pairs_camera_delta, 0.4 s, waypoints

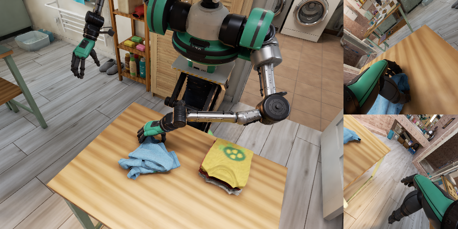R -383 -208 988, -6 71 70, -46 60 -65, 96, tips 15 -12 123, 21 106 124, 4 106 125, -13 107 122, -28 104 102. L -81 108 927, -8 71 70, 95 26 -16, 71, tips 15 -3 125, 21 -89 126, 4 -90 125, -12 -88 122, -27 -89 109. Base. Camera 745, 6 -71 -70

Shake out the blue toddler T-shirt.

R: position x=+0 y=+0 z=+0 | L: position x=+0 y=+0 z=+0 rotation rx=+0.1 ry=-0.1 rz=+0.1 grip=-28 thumb thumb_x=+1 thumb_y=-20 thumb_z=-2 index index_x=+0 index_y=+13 index_z=-1 middle middle_x=+0 middle_y=+10 middle_z=-1 ring ring_x=+0 ring_y=+9 ring_z=+0 little little_x=+0 little_y=+7 little_z=+0 | base forward=+0 left=+0 turn_left=+0.0
